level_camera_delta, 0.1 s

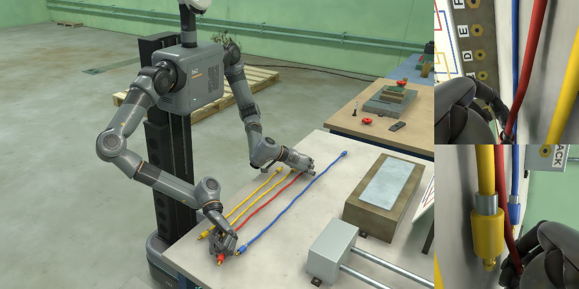R -13 783 724, -35 57 -74, 88 -8 -47, 0, tips 13 47 107, 24 42 106, 6 45 65, -13 42 59. L 364 768 1184, 61 58 54, -70 7 71, 4, tips 17 -31 108, 25 -58 110, 6 -45 63, -14 -43 56. Base. Camera 795, -1 48 88, 100 2 0

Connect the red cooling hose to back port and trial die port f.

R500504500500500500537t503461511i504544513m500499506r500498507 L500502501500500500496t506480489i499519486m500499499r500499499 B500500500
